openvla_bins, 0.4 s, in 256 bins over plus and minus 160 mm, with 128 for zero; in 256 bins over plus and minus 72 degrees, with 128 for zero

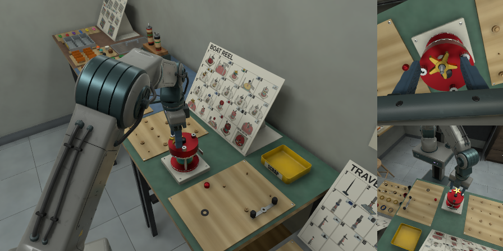R -39 39 927, 5 80 60, -26 -57 78, 61. Camera 731, -5 -79 -61

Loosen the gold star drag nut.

126 128 128 132 191 175 140
